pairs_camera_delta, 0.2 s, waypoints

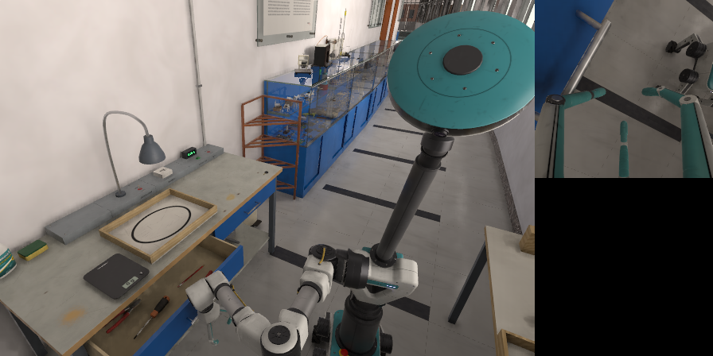R -200 614 1211, 11 74 66, 87 25 -43, 79, tips 0 -46 200, 40 23 199, -40 23 199. Base. Camera 1778, 1 -87 -49

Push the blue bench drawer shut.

position x=-23 y=-7 z=+11 rotation rx=-0.2 ry=+0.2 rz=+0.0 grip=+2 thumb thumb_x=+0 thumb_y=-3 thumb_z=+0 index index_x=+0 index_y=+0 index_z=+0 middle middle_x=-1 middle_y=+0 middle_z=+0 | base forward=+0 left=+0 turn_left=+0.0
